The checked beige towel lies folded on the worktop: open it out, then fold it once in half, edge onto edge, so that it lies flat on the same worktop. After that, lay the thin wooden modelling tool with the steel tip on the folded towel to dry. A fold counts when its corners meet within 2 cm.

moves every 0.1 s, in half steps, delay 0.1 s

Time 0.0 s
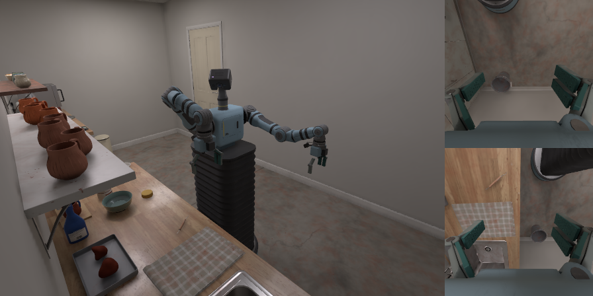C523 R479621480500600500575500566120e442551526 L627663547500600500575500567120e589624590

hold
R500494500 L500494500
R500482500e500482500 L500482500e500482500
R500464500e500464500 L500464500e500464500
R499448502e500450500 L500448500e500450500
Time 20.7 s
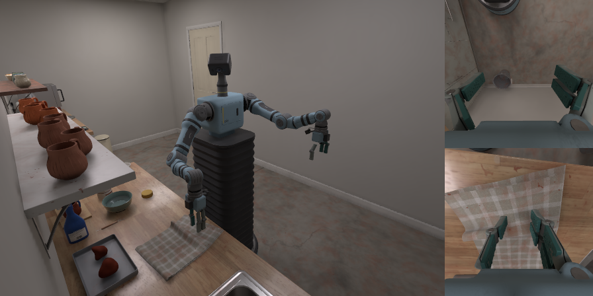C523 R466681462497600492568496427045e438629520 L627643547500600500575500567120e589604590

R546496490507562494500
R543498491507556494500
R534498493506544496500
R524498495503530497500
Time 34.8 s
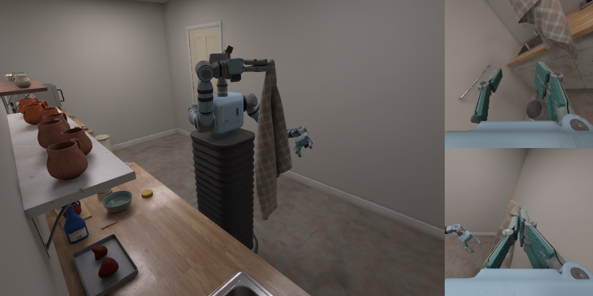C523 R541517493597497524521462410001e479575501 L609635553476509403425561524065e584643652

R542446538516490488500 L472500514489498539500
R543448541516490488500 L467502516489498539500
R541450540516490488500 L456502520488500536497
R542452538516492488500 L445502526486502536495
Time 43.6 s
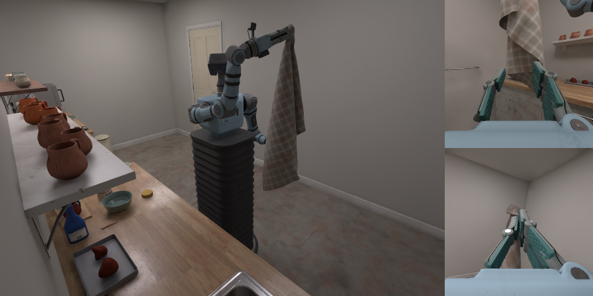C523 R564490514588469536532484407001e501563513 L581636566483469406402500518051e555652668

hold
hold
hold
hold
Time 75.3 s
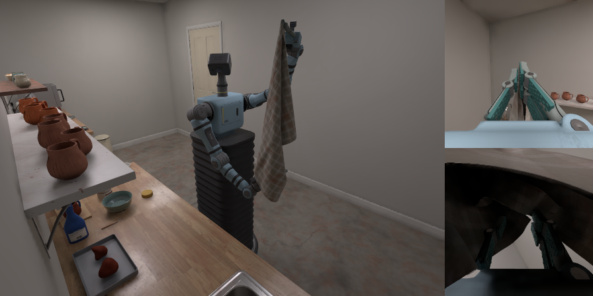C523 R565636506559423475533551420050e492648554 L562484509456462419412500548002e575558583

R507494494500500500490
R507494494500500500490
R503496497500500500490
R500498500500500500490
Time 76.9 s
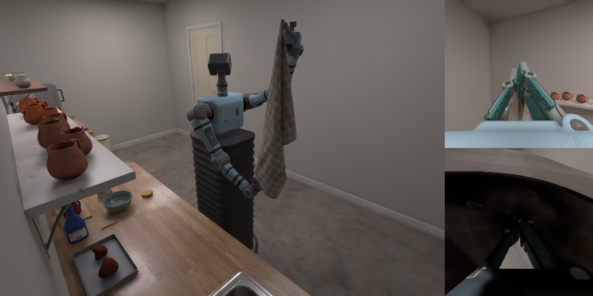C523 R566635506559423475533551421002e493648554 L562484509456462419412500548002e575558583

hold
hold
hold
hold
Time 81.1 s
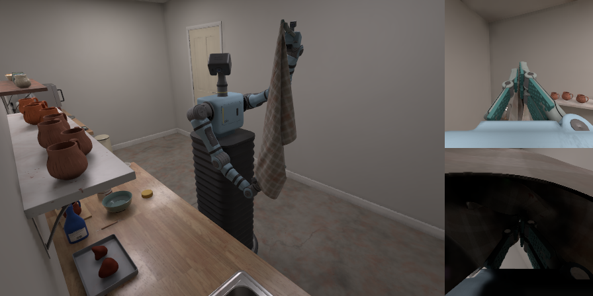C523 R566635506559423475533551421003e493648553 L562484509456462419412500548002e575558583

hold
R503498503
R507498505
R509498504
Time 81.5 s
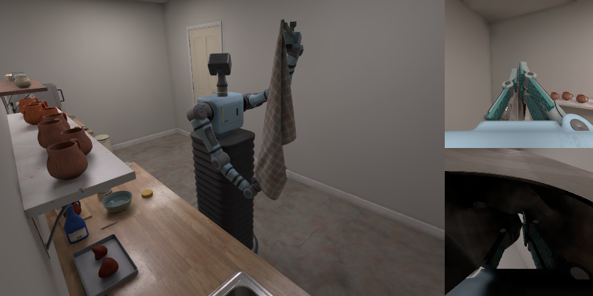C523 R566635506559423475533551421014e493648554 L562484509456462419412500548002e575558583

R510498502
R508498501
R504500502
hold
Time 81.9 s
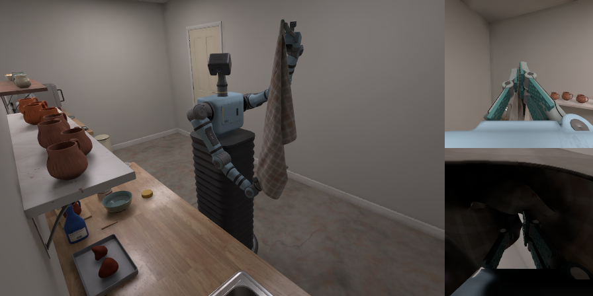C523 R568635506559423475533551421014e495647553 L562484509456462419412500548002e575558583

hold
hold
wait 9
R500494500500500500510
R500490500
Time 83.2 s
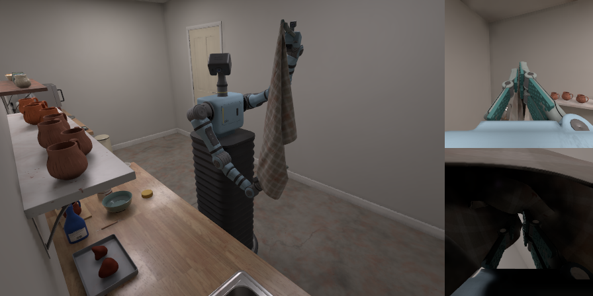C523 R568635506559423475533551421014e495647553 L562484509456462419412500548002e575558583

R499486502
R499486502
R499490502
hold
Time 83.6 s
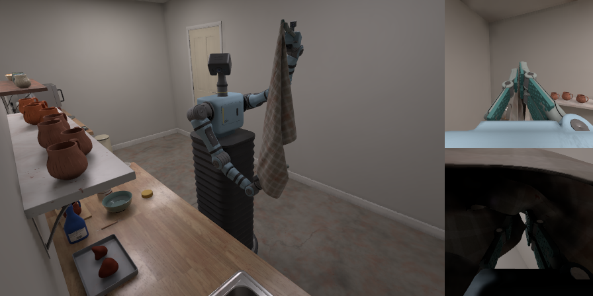C523 R568633506559423475533551421024e493648555 L562484509456462419412500548002e575558583

hold
hold
hold
hold
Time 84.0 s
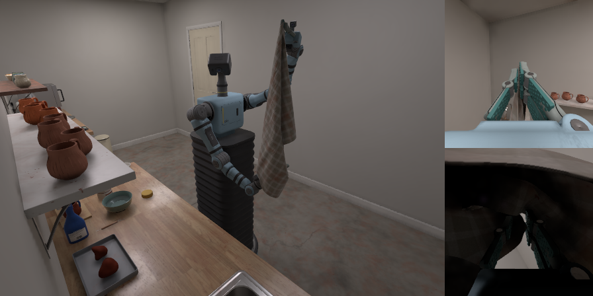C523 R568632506559423475533551421024e493648555 L562484509456462419412500548002e575558583

hold
hold
hold
hold
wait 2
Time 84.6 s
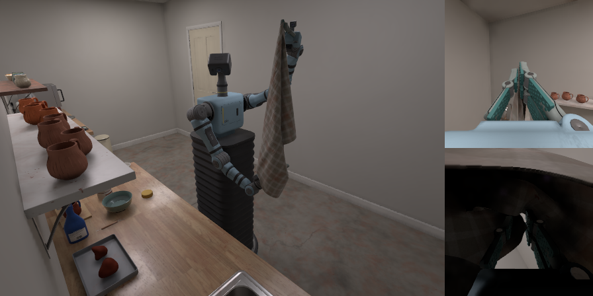C523 R568632506559423475533551421024e493648555 L562484509456462419412500548002e575558583

hold
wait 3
R505502504
R509504509500500500490
R508502506500500500490
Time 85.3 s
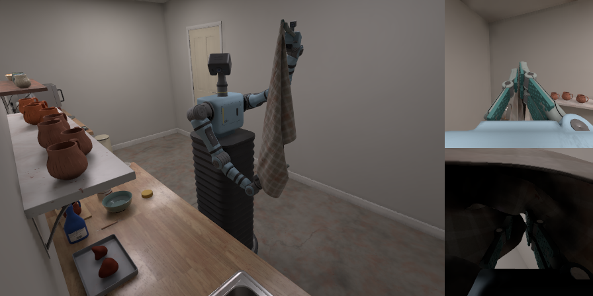C523 R568633507559423475533551421024e494648555 L562484509456462419412500548002e575558583

R504500502500500500490
R500500500500500500493
R498500499500500500493
hold
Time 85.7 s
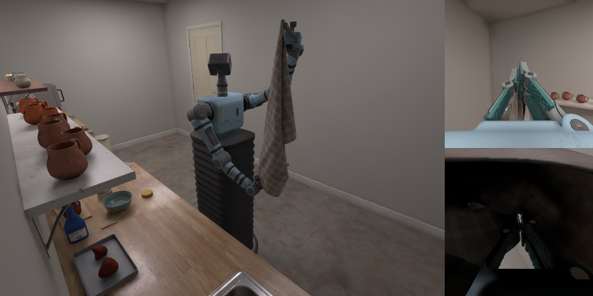C523 R569633507559423474533551421004e495647555 L562484509456462419412500548002e575558583

R500500500500500500495
hold
hold
R499498502
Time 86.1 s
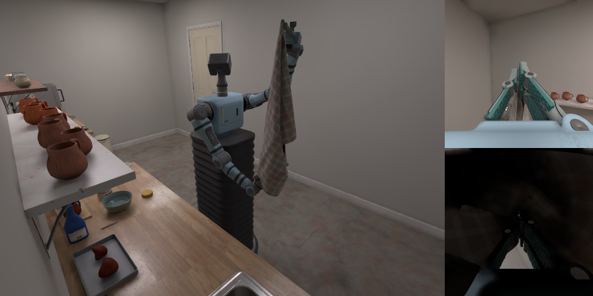C523 R569633507559423474533551421002e495647555 L562484509456462419412500548002e575558583

hold
hold
hold
hold
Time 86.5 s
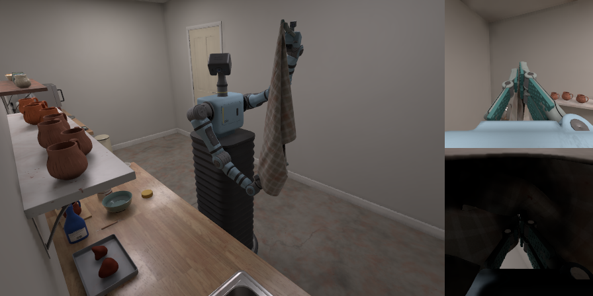C523 R569633507559423474533551421002e495648555 L562484509456462419412500548002e575558583

R500500500
hold
hold
hold
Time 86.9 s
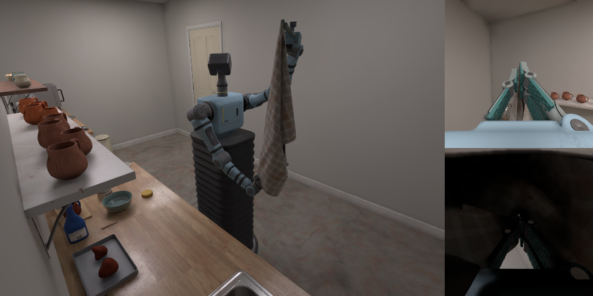C523 R569633507559423474533551421002e495648555 L562484509456462419412500548002e575558583

hold
hold
hold
hold
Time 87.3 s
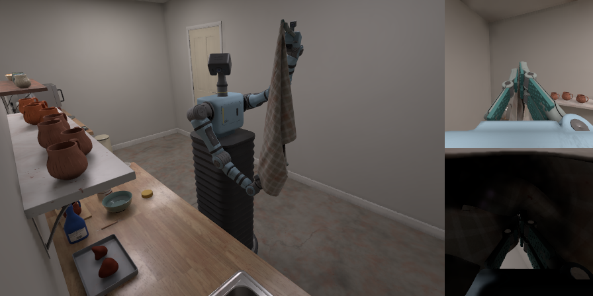C523 R569633507559423474533551421002e495648555 L562484509456462419412500548002e575558583

R499498497503494497500
R496496494509486495500
R493494490512480492500
R490492489517474492500
R487488485523464488500
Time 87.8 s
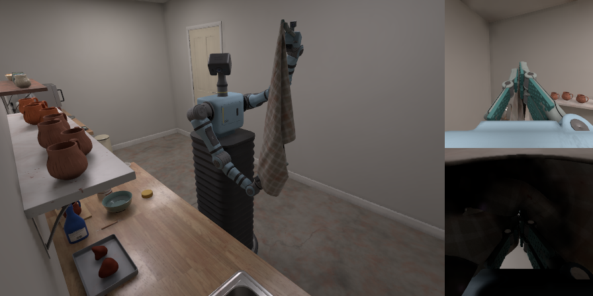C523 R568632506559423475540554426002e494647554 L562484509456462419412500548002e575558583

R484488482527458488500
R483484475532452486500
R480482471537446486500
R477482468540444485500
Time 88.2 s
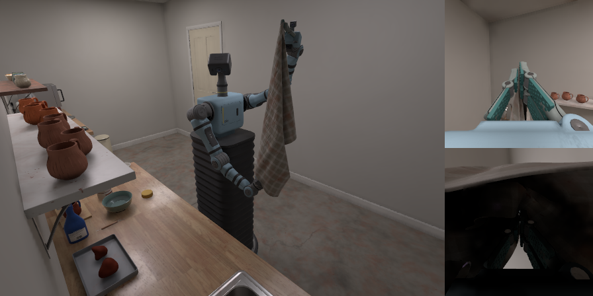C523 R565630502559422478563561453002e492648551 L562484509456462419412500548002e575558583

R476480465544442485500
R475478463545440487500
R475478463545440487500
R474478460548440486500
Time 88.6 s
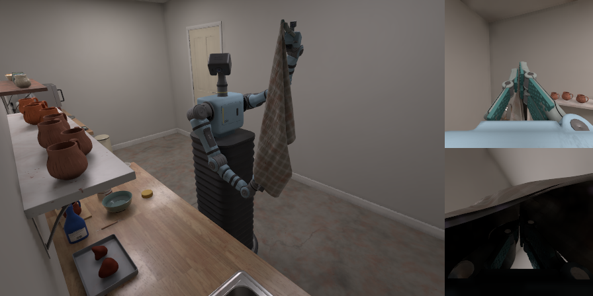C523 R561626495560423480579561501002e488648548 L562484509456462419412500548002e575558583

R473478457551442488500
R472476455553444489500
R472476455558446488500
R471476452561448486500
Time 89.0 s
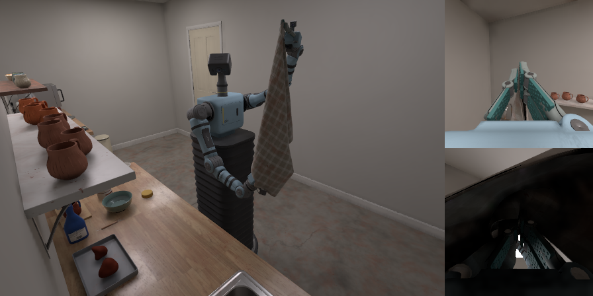C523 R555621486562425479573545552002e483648543 L562484509456462419412500548002e575558583

R471476452561450486500
R469474451562454484500
R470474454560458483500
R468472453562460479500
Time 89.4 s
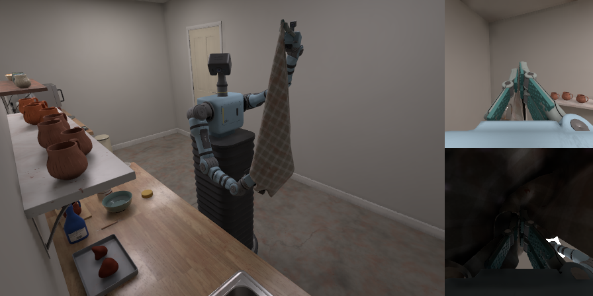C523 R549616476564429471550510586002e476649541 L562484509456462419412500548002e575558583

R469472451563462477500
R469472451565464476500
R469470451566464475500
R469470451567468473500
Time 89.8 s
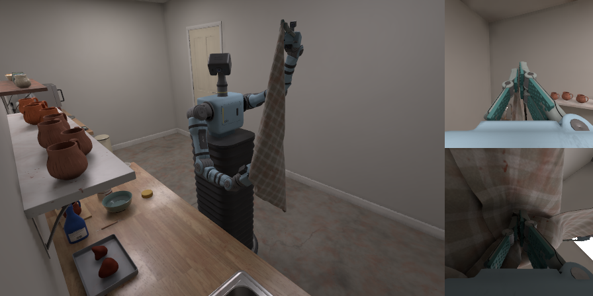C523 R543610466565436459522465591002e470648538 L562484509456462419412500548002e575558583

R466468452565472472500
R463466455562476473500
R460466456556478477500
R460466458549480478500
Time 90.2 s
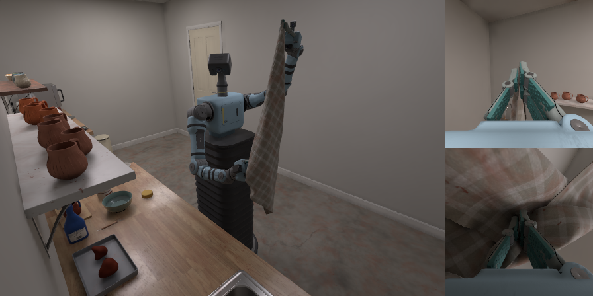C523 R536604456564446446494426567002e462646534 L562484509456462419412500548002e575558583

R455466458545484478500
R453462457548488486500
R457462459549494493500
R459462460548498495500
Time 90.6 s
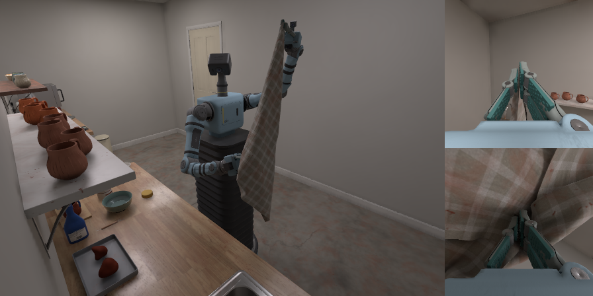C523 R527597448565457437477410537002e451640527 L562484509456462419412500548002e575558583

R457462459544502493500
R461464465540504494500
R465468469536504494500
R472474474529504493500
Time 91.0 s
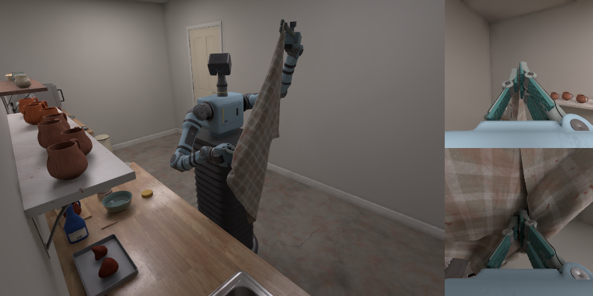C523 R518589440565477427473404507002e442630519 L562484509456462419412500548002e575558583

R475478478525504493500
R480482485519504496500
R487488490515504496500
R493492495
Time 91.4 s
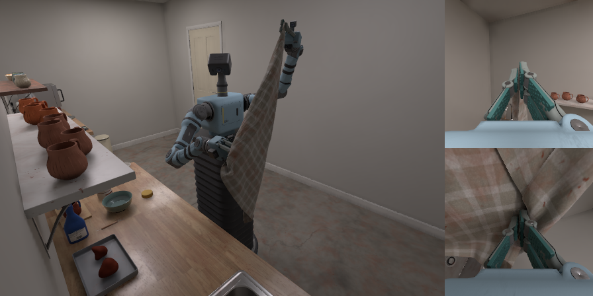C523 R513585436562488423469405490002e439623515 L562484509456462419412500548002e575558583

hold
hold
hold
hold
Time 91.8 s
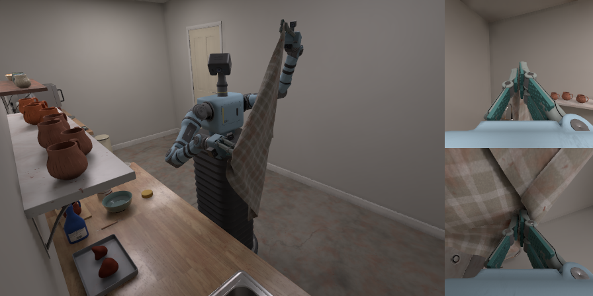C523 R512584435561490421468406487002e439622514 L562484509456462419412500548002e575558583

hold
hold
hold
hold
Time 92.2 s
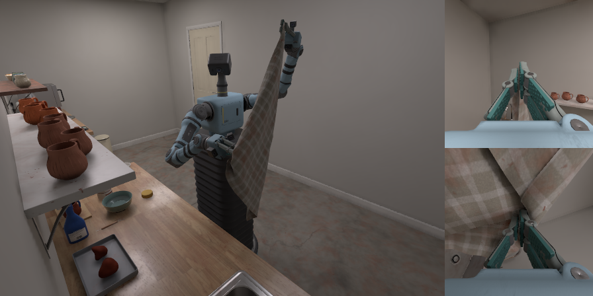C523 R512584435561490421468406487002e439622514 L562484509456462419412500548002e575558583

hold
hold
hold
hold
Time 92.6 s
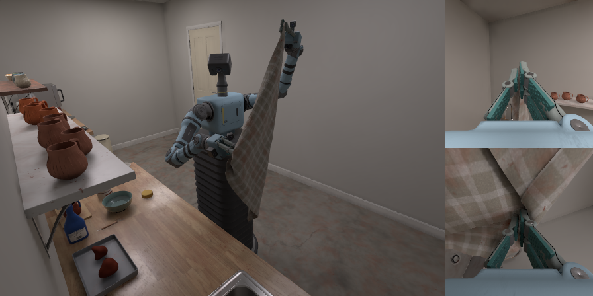C523 R512584435561490421468406487002e439622514 L562484509456462419412500548002e575558583

hold
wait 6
R495494496503502499500
R491488491506502496500 L502500501503498499500
R482480486507504494500
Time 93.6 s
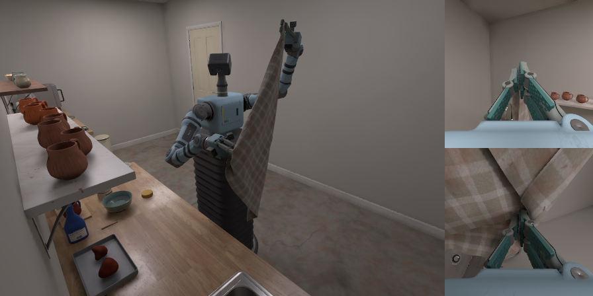C523 R512583434560490421467406486002e439622514 L562484509456462419412500548002e575558583

R476474481510506491500 L500500500503500499500
R471470476514508489500 L501502498503500499500
R465464469515510485500 L504506495503500497500
R463464466517510481500 L507510494505500498500
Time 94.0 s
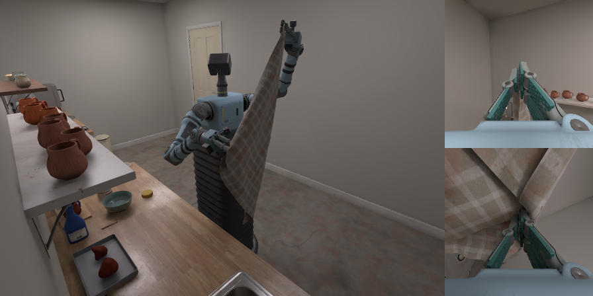C523 R507578430557493418461410480002e439618512 L562484508456465418412500547002e575557583

R459464464520512480500 L508514492505500498500
R460466467520512478500 L507516490505498498500
R458470466519510478500 L507518490505498498500
R456474465519510478500 L509524489508500497500
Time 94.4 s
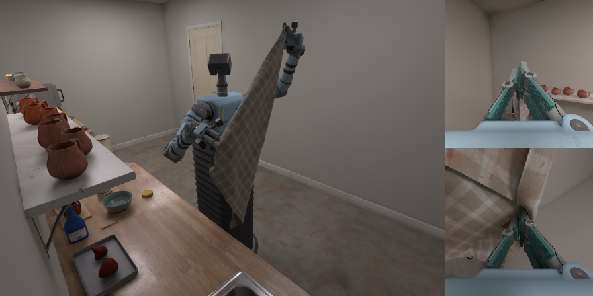C523 R499571423550497414447420471002e440612508 L563487506456468416412500547002e575557583

R456476465518510479500 L511530485509500495500
R456478467516510479500 L515542480511498494500
R454480471515510480500 L517554477511498494500
R453484473515510480500 L520566474511498494500
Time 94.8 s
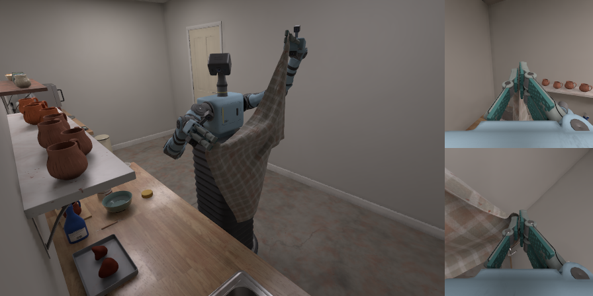C523 R489567416545501411434433466002e441606506 L566495503455475414411500546002e576558583

R451486472515510480500 L519574471511498494500
R451488472514510478500 L519580471514498493500
R450490474513510480500 L519580471514500493500
R450492474516510479500 L521586472514500493500
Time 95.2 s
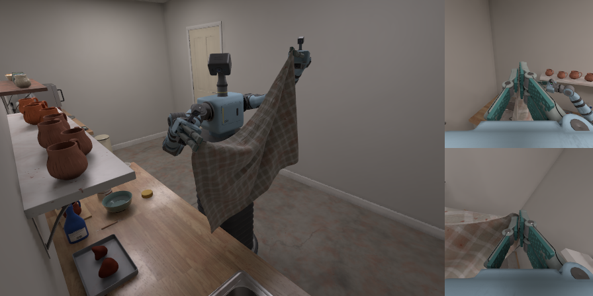C523 R479564410540505409423447463002e440602505 L570510497455484412411500545002e577565581

R452496474516510479500 L519588476514498493500
R454496475515510476500 L519596476514496493500
R454496475516510474500 L519604476514498493500
R454496475517510472500 L520608474514498493500
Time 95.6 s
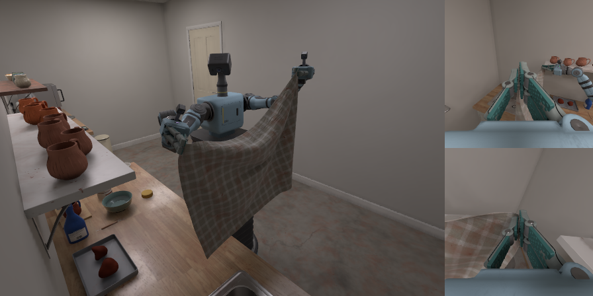C523 R470563404536509407414465463002e441597503 L574529491456494410410500544002e578574580

R456498476517508472500 L519608476514498493500
R462498481513508475500 L518594479513498495500
R468498484512506479500 L514582484511498496500
R476498489507506484500 L509560489508498497500
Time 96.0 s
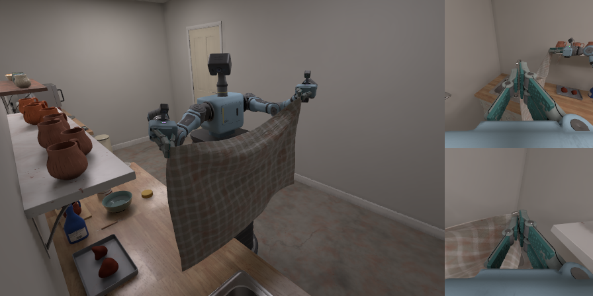C523 R461563400534513407408485464002e442591502 L578550486457504410410500543002e578584579

R484498493506504487500 L508544492505498498500
L503522497
L502508501
hold
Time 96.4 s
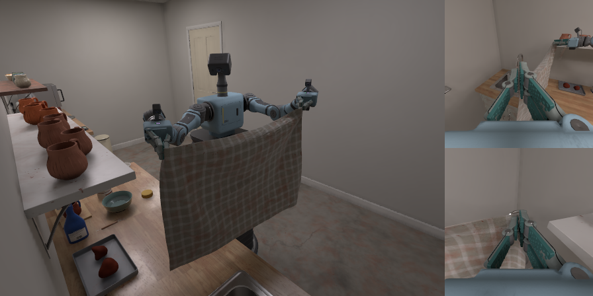C523 R458563398533514407406493466002e443588502 L579558485458507410409500542002e578588579

R499498502
hold
hold
R499498502
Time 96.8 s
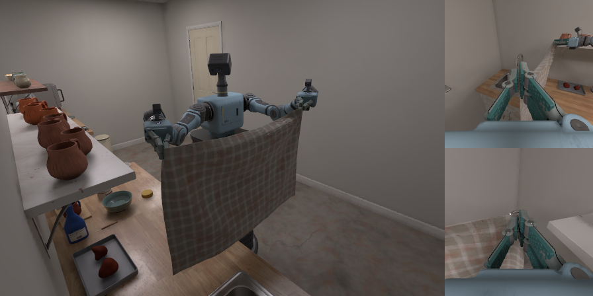C523 R458563398533514407406493466002e443589502 L579558485458507410409500542002e578588579

R499496502 L501496503
hold
hold
hold
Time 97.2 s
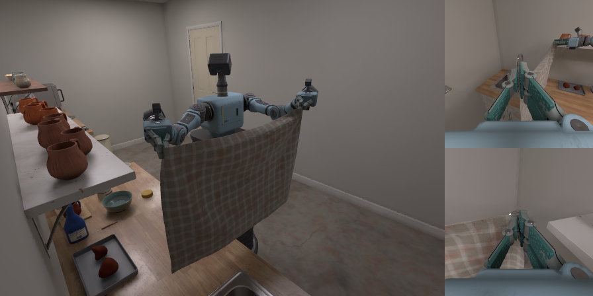C523 R458562398533514407406493466002e443588502 L579558485458507410409500542002e578588579

L500500500
hold
hold
hold
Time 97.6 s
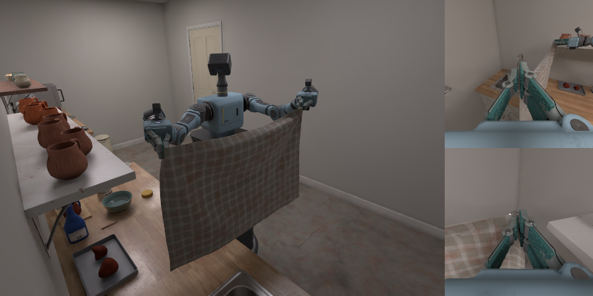C523 R458562398533514407406493466002e443588502 L579558485458507410409500542002e578588579

hold
hold
hold
hold
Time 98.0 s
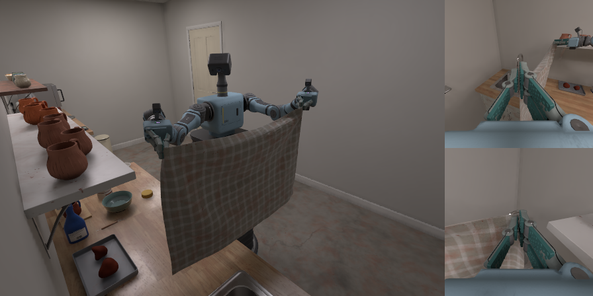C523 R458562398533514407406493466002e443588502 L579558485458507410409500542002e578588579

hold
hold
hold
hold
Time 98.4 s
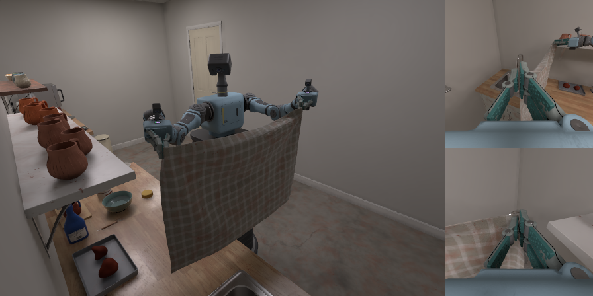C523 R458562398533514407406493466002e443588502 L579558485458507410409500542002e578588579

hold
hold
hold
hold
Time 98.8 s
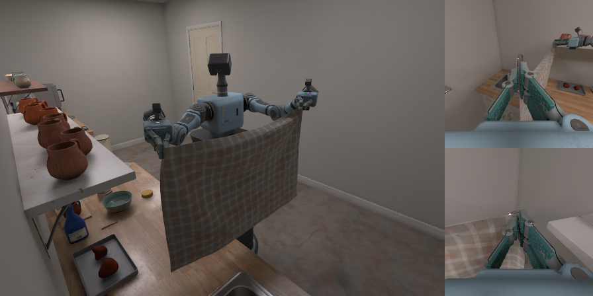C523 R458562398533514407406493466002e443588502 L579558485458507410409500542002e578588579

hold
hold
hold
hold
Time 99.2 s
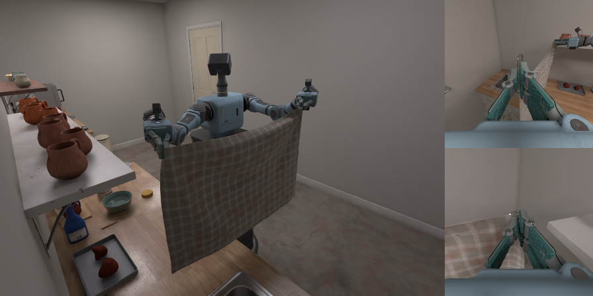C523 R458562398533514407406493466002e443588502 L579558485458507410409500542002e578588579

hold
hold
hold
hold
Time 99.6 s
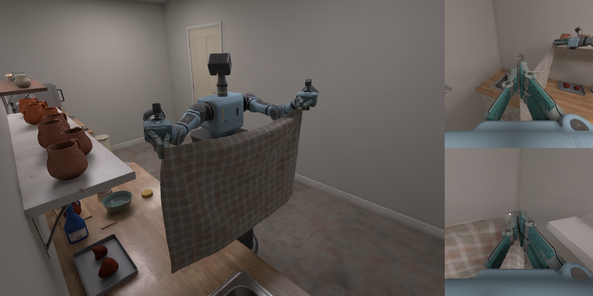C523 R458562398533514407406493466002e443588502 L579558485458507410409500542002e578588579

hold
hold
hold
hold
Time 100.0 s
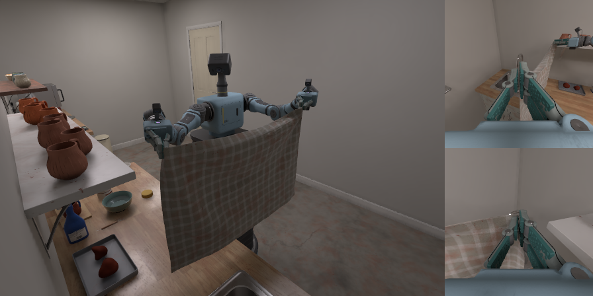C523 R458562398533514407406493466002e443588502 L579558485458507410409500542002e578588579

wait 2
R498506495500502500500 L500508496500498500500
R499514488500504500500 L500518489
R498524479500508500500 L499530482498496499500
R496530474500510500500 L498538475498492499500
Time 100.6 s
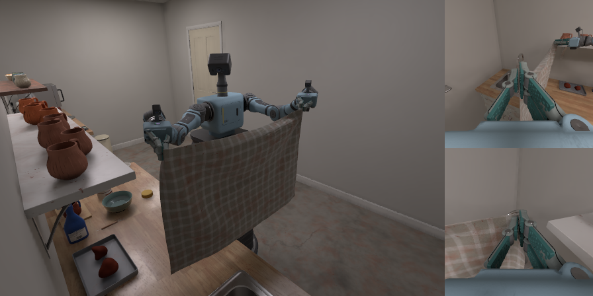C523 R458564397532514406406493467002e444588501 L579559484458507409409500542002e577589579

R496536470499512502500 L496546470497490501500
R494540469499514502500 L494550469497490501500
R493544471499516502500 L493554471497488501500
R493544475499518502500 L495552476497486501500
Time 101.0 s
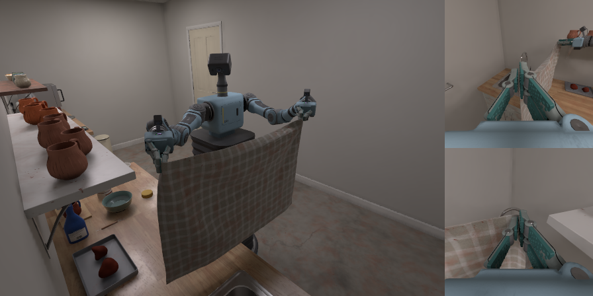C523 R457571391525514404404492474002e447589501 L578568478463505407407500537002e574594578

R494538484503514499500 L495544487
R493530495507508494500 L497536497
R489522510512500488500 L493526510500504500500
R484516521516494483500 L489520519500508500500
